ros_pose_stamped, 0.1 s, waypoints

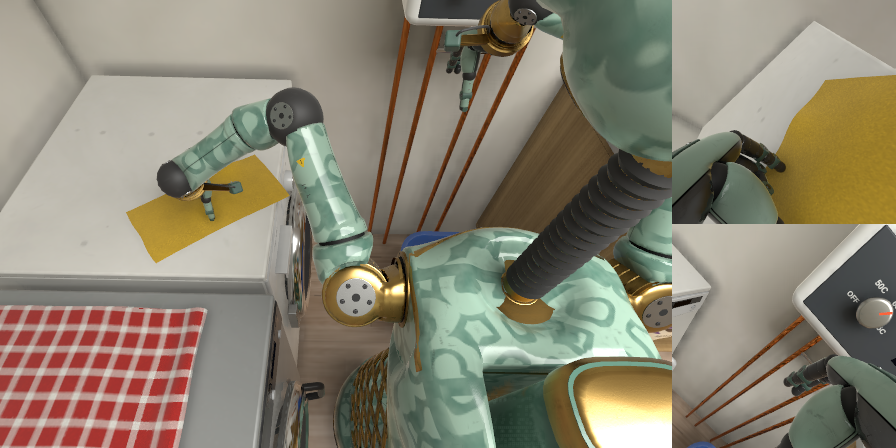R 394 17 1092, 0 0 -100, 100 0 0, 81, tips 13 -10 103, 18 89 104, 3 90 105. L 334 474 862, 3 1 -100, -94 -34 -4, 55, tips 11 10 103, 13 -79 106, 5 -37 62. Camera -115 217 1439, 56 -1 -83, 1 -100 2
right_pose: {position: {x: 0.3944, y: 0.0171, z: 1.0920}, orientation: {x: -0.707, y: -0.707, z: 0.000, w: 0.000}}
right_gripper: {position: 0.0806}
right_thumb: {thumb_x: 0.0126, thumb_y: -0.0103, thumb_z: 0.1033}
right_index: {index_x: 0.0178, index_y: 0.0890, index_z: 0.1043}
right_middle: {middle_x: 0.0034, middle_y: 0.0896, middle_z: 0.1053}
left_pose: {position: {x: 0.3337, y: 0.4737, z: 0.8617}, orientation: {x: -0.820, y: 0.572, z: -0.010, w: 0.015}}
left_gripper: {position: 0.0552}
left_thumb: {thumb_x: 0.0110, thumb_y: 0.0100, thumb_z: 0.1027}
left_index: {index_x: 0.0132, index_y: -0.0790, index_z: 0.1059}
left_middle: {middle_x: 0.0051, middle_y: -0.0367, middle_z: 0.0623}

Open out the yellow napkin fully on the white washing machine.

right_pose: {position: {x: 0.3951, y: 0.0167, z: 1.0914}, orientation: {x: -0.707, y: -0.707, z: 0.000, w: 0.001}}
left_pose: {position: {x: 0.3393, y: 0.4675, z: 0.8585}, orientation: {x: -0.878, y: 0.478, z: -0.007, w: 0.014}}
left_gripper: {position: 0.0509}
left_thumb: {thumb_x: 0.0140, thumb_y: 0.0070, thumb_z: 0.1037}
left_index: {index_x: 0.0133, index_y: -0.0764, index_z: 0.1064}
left_middle: {middle_x: 0.0051, middle_y: -0.0361, middle_z: 0.0620}
